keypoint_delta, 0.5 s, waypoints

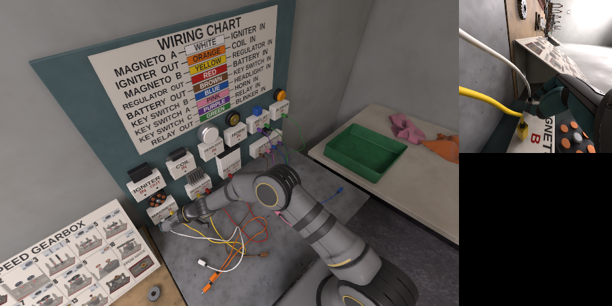R -310 726 393, -58 66 47, -72 -14 -68, 2, tips 14 28 104, 14 48 105, 5 38 52. Base. Camera 800, -6 69 72, 100 8 0

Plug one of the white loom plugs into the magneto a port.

R507500493496500496503501502t502517494i503484493m500500500 B500500500
